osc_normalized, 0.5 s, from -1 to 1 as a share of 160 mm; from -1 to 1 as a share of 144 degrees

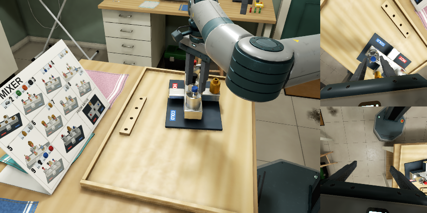R 476 -214 264, 0 0 -100, 0 100 0, 128. L 521 312 160, 0 0 -100, 91 -42 0, 48. Base. Camera 300 1063 687, 33 -71 -63, -91 -42 0

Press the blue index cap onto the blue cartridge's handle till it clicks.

[-0.002, 0.000, 0.001, 0.000, 0.000, 0.000, -1.00, -0.363, -0.047, 0.457, -0.002, 0.002, 0.000, 0.11, 0.000, 0.000, 0.000]
